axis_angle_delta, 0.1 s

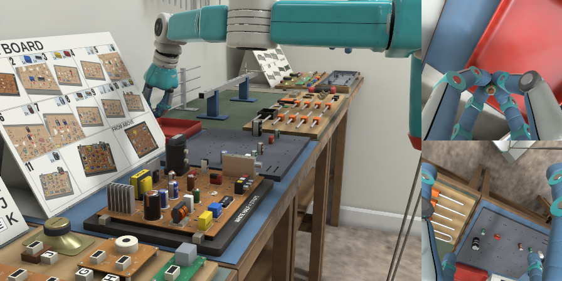R 286 49 211, 0 0 -100, 0 100 0, 126, tips 0 -73 123, 72 0 123, 0 72 123, -72 0 123. L 694 325 47, 32 2 -95, 5 -100 -1, 7, tips 0 10 123, 10 0 122, 0 -10 123, -10 0 123. Base. Camera -154 1114 296, 62 -74 -27, -77 -64 0

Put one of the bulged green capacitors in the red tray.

right position: 0.0 0.0 0.0; rotation: 0.44 -0.90 -0.08 0.1
left position: 0.1 0.0 -3.4; rotation: -0.17 -0.87 -0.45 0.3; gripper: 0.0; thumb: 0.0 -1.3 -0.8; index: -1.9 0.0 -1.2; middle: 0.0 1.9 -1.2; ring: 1.9 0.0 -1.2
base: 0.0 0.0 0.0
